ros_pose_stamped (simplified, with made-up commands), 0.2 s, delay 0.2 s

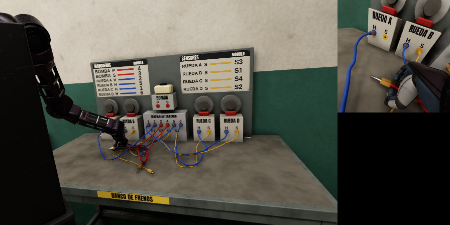R 253 -484 4, 33 21 -92, 54 -84 0, 13, tips 14 21 90, 14 57 91, 6 37 63, -8 33 55, -18 32 50. Base. Camera -701 -34 423, 72 -66 -22, -68 -73 -7
pose: {position: {x: 0.2533, y: -0.4841, z: 0.0039}, orientation: {x: -0.941, y: -0.275, z: -0.191, w: 0.054}}
gripper: {position: 0.0133}
thumb: {thumb_x: 0.0145, thumb_y: 0.0214, thumb_z: 0.0902}
index: {index_x: 0.0142, index_y: 0.0573, index_z: 0.0914}
middle: {middle_x: 0.0057, middle_y: 0.0371, middle_z: 0.0629}
ring: {ring_x: -0.0084, ring_y: 0.0334, ring_z: 0.0554}
little: {little_x: -0.0183, little_y: 0.0325, little_z: 0.0497}
base: {forward: 0.0000, left: 0.0000, turn_left: 0.000}

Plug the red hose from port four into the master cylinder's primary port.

pose: {position: {x: 0.2534, y: -0.4837, z: 0.0042}, orientation: {x: -0.941, y: -0.275, z: -0.192, w: 0.054}}
gripper: {position: 0.0051}
thumb: {thumb_x: 0.0145, thumb_y: 0.0235, thumb_z: 0.0900}
index: {index_x: 0.0149, index_y: 0.0551, index_z: 0.0913}
middle: {middle_x: 0.0056, middle_y: 0.0364, middle_z: 0.0627}
ring: {ring_x: -0.0084, ring_y: 0.0340, ring_z: 0.0554}
little: {little_x: -0.0177, little_y: 0.0331, little_z: 0.0501}
